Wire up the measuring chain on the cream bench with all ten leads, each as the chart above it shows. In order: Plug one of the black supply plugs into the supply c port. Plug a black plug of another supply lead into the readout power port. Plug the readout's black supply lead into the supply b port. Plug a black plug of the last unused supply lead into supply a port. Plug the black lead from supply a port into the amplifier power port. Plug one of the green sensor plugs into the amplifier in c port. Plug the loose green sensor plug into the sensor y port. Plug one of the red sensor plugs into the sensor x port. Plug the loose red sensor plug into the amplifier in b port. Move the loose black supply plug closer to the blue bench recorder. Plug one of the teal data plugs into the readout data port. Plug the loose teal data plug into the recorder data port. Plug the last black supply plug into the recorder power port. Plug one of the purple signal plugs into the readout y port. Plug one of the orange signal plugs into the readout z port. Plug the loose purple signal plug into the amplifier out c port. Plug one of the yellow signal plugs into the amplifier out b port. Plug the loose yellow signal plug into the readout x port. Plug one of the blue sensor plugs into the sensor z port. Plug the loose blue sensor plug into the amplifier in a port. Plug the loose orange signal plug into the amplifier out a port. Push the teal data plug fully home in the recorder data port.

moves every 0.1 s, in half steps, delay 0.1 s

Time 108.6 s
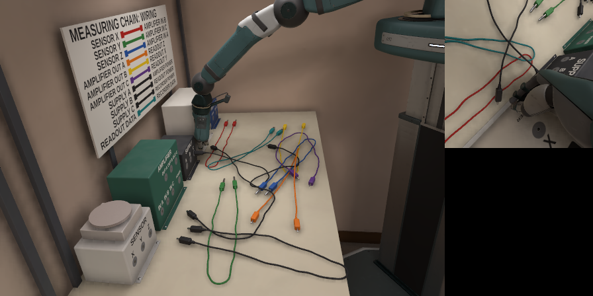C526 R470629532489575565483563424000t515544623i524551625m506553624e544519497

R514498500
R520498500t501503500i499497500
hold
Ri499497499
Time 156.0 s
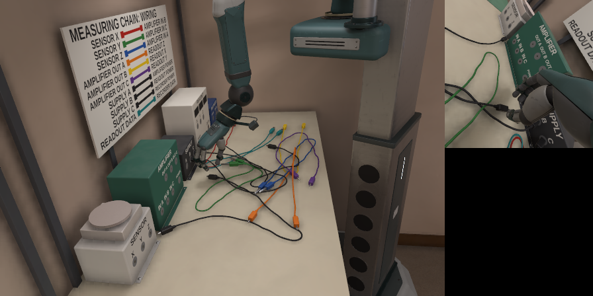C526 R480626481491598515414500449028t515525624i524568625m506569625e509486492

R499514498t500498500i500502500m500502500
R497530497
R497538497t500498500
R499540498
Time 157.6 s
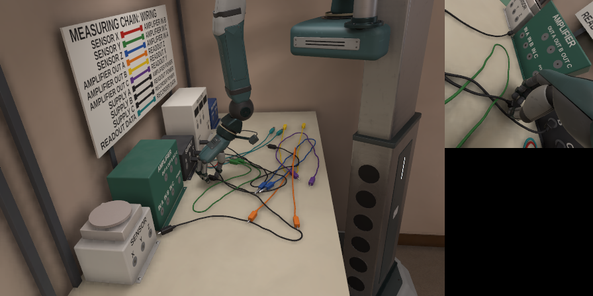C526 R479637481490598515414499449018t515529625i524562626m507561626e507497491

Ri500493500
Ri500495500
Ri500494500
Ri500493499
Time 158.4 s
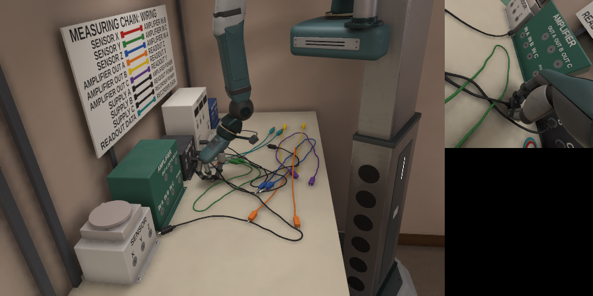C526 R479637481491598515414499449011t515530624i525552626m506561624e507497491

Rt505537483i494481491m499485493
Ri495479490m499486493
R500504503t506536483m499486493
Ri495480490
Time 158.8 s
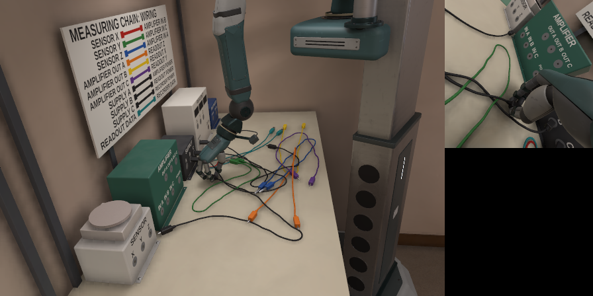C526 R479637481491598515414500449008t513532624i524552626m506558624e507497491

hold
hold
R498500501500500500500
hold
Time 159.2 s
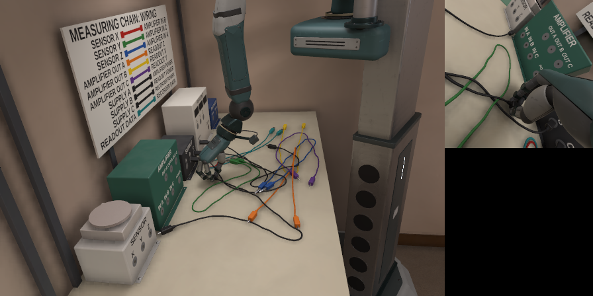C526 R479637481491598515414500449007t512533623i523552626m506558624e508497491

hold
hold
Rt507535484i496481491m499487493
Rt503517494i498491496m499493497
Rt500499500i500499500m500501500
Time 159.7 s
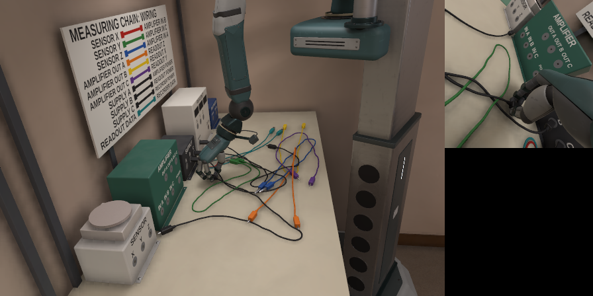C526 R479637481491598515414500449008t512532624i523553626m507558624e507497491

Rt500498500i500502500m500502500
Rt500497500i500504500m500504500
Rt501491499i501519500m500512500
Rt503491500i501520500m500511501
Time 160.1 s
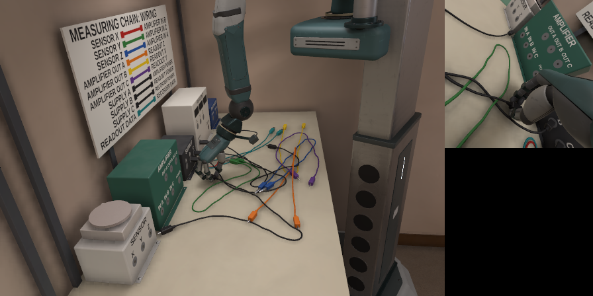C526 R479637481491598515414500449015t512528624i523555626m506562624e507497491

Rt503496501i500518498m500505501
Rt502501501i500510498m500500501
R500502503i500501499
R500502506500502500500t501503500i500499501
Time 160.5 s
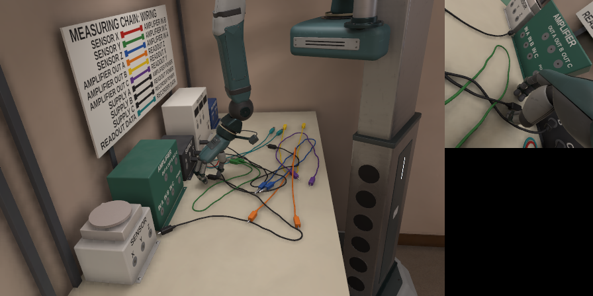C526 R479637481491598515414500449035t514523624i523575624m506570625e507497491

R498502507t500506500i500498501m500496500
Rt500505500i500497501m500495500
Rt500504500i500496500m500495500
Rt500504500i500496500m500495500
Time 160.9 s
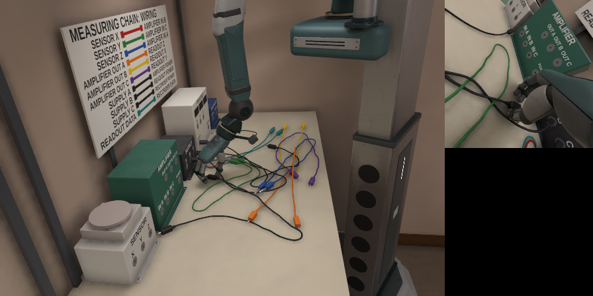C526 R478637481491598515414499449026t515528624i524573625m506565625e507497492

Ri500495500m500495500
R503504503t500504500m500495500
Rt500499500i500495500m500500499
Rt500498500i500495500m500501500
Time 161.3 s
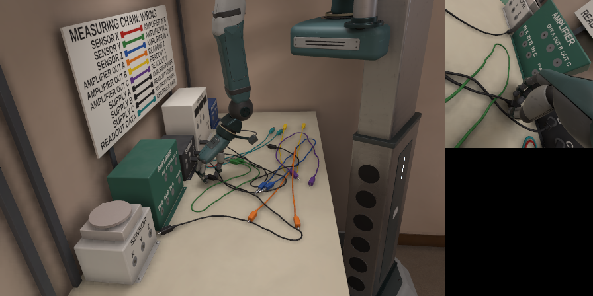C526 R478637481490598515414499450019t515531625i524570625m506561626e507497492

Ri500495500
Ri500494500
Ri500494500
Ri500493500
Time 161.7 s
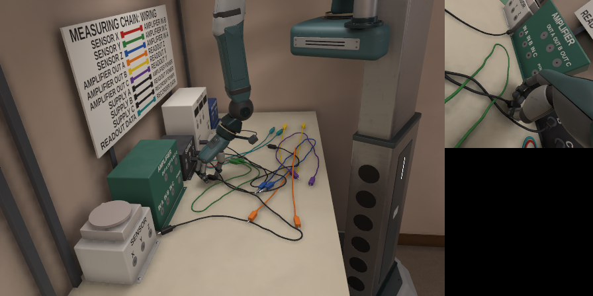C526 R478637481490598514414499450020t515529625i524566626m506562626e507497492

Ri500493500
Ri500492499
Ri500492499
Ri500493499
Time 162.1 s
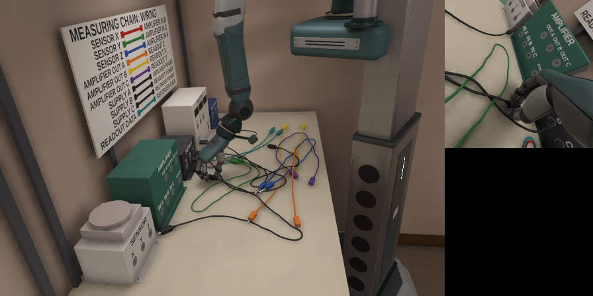C526 R478637481490598514414499450017t515529625i524559626m506562626e507497492

Ri500494500
Ri500494500
Rt500503499i500499499m500499499
Rt502518495i498493496m499492497
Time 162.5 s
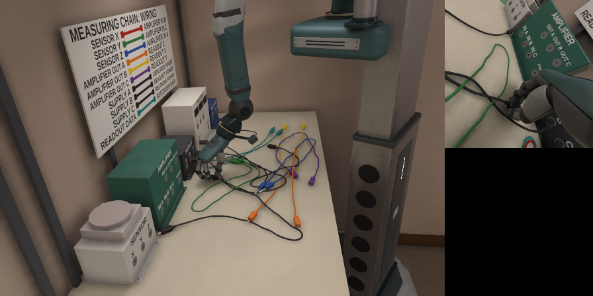C526 R478637481490598515414499450015t515528625i524553626m506562626e507497492

Rt504531488i496487493m499486494
Rt505537483i495482491m499483492
hold
Rt505536483m499484492
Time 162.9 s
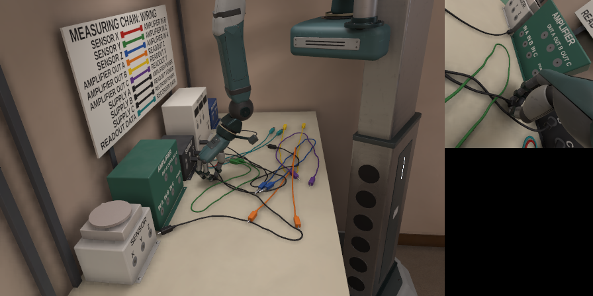C526 R478637481491598515414499450008t515533624i525553625m506559624e507497492

hold
Ri493483492
hold
hold
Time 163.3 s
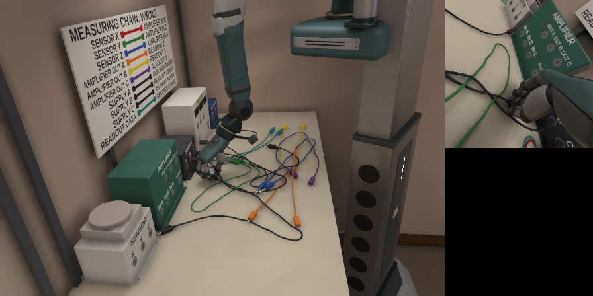C526 R479637481491598515414499450008t514533624i523554625m504557624e507497492

R498500501t506537482i497479491m501485492
hold
hold
hold
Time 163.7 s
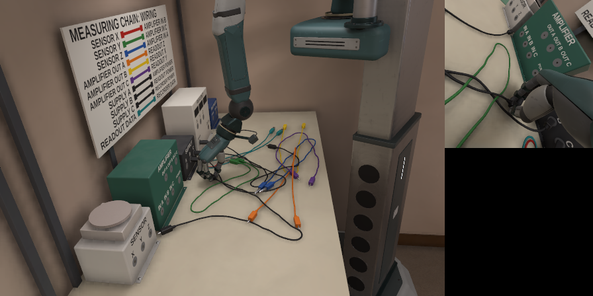C526 R478637481491598515414499449007t514533624i523554626m510556624e507497492

R500500500
hold
hold
hold
